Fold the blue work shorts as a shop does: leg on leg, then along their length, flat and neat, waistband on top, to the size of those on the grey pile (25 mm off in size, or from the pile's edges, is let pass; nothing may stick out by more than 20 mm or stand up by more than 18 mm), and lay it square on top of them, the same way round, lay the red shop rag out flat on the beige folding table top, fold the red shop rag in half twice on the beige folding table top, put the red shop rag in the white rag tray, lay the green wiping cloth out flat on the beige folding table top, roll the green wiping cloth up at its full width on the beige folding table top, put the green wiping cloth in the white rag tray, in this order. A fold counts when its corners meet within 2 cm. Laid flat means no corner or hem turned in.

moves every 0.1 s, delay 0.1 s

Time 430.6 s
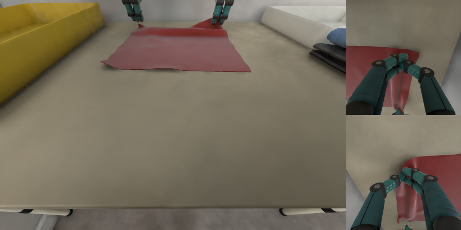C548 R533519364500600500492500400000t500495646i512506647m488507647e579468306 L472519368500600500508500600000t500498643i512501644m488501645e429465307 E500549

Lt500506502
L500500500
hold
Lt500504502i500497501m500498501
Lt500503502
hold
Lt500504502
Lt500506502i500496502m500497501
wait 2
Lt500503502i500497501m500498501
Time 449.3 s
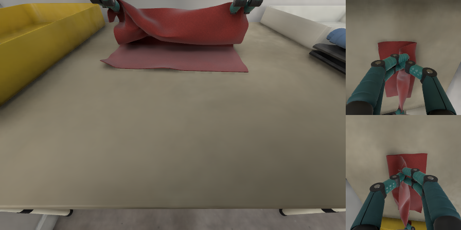C548 R529507320501598518492518402000t500495646i512506647m488507647e601462297 L471507324502598518508482598000t500499641i512503642m488495645e398464296 E500549

R499515487501500500500 L499515487501500500500
R499513490501500500500 L499513490501500499500
R499510493501500500500 L499509494
L500505497500500500500
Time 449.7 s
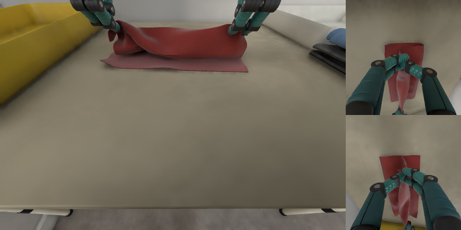C548 R529513314501598520492520402000t500495646i512506647m488507647e602466297 L470513319502598520507480598000t500499641i512503642m488495645e396468294 E500549

R500501499
L500500500
hold
hold
hold
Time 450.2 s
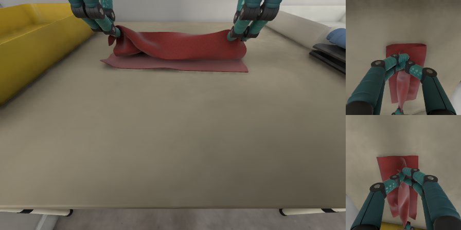C548 R529514313501598520492520402000t500495646i512506647m488507647e602466296 L470515318502598520507480598000t500499641i512503642m488495645e396468293 E500549

R501496504 L501495504
R501492509499500500500 L501491508
R500489513 L500487512499500500500
R500487516498500500500 L500485515498500501500
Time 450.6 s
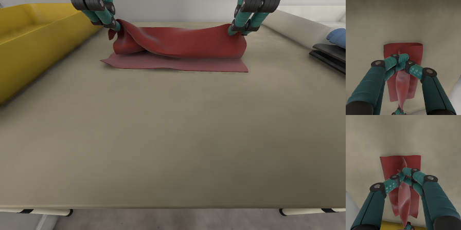C548 R529512316501598519492519402000t500495646i512506647m488507647e602465297 L470512320502598520508480598000t500499641i512503642m488495645e396467294 E500549

R500486519497500500500 L501484519497500501500
R500486521 L501485521497500500500
R501488522498500500500 L501487521498500500500
R502491523497500500500 L501489521498500501500
